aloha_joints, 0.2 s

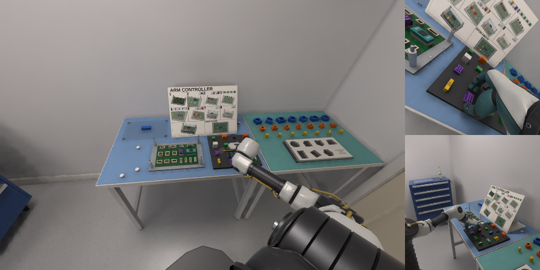R joints -11 49 102 20 -57 49, 413 -501 37, 1 0 -100, 87 -50 1, 37, tips 15 21 124, 23 73 126, 6 72 125, -10 40 66, -21 39 59. Torso joints 321. Base. Head -36 40. Camera 84 -55 687, 59 -45 -68, -59 -81 3
[-0.183, 0.859, 1.787, 0.354, -0.996, 0.847, 0.39, 0.015, 0.021, 0.124, 0.023, 0.073, 0.126, 0.006, 0.072, 0.125, -0.010, 0.040, 0.066, -0.021, 0.039, 0.059, 0.321, 0.000, 0.000, 0.000, -0.627, 0.697]

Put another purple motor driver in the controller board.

[-0.180, 0.848, 1.776, 0.355, -0.995, 0.836, 0.39, 0.015, 0.021, 0.124, 0.023, 0.073, 0.126, 0.007, 0.074, 0.125, -0.010, 0.040, 0.066, -0.021, 0.039, 0.059, 0.321, 0.000, 0.000, 0.001, -0.626, 0.697]
